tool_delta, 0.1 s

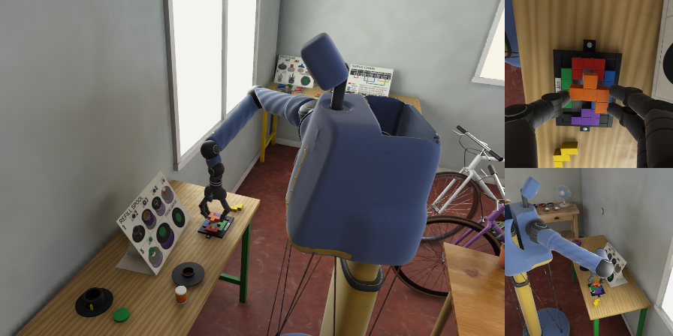R -131 1153 1505, -2 100 -2, -95 -2 32, 56, tips 0 -39 177, 15 39 178, -15 39 178. Base. Camera 1230, 2 50 86, 100 -5 0

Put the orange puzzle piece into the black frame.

R501497512502498500485t500515497i500488498m500488498 B500500500
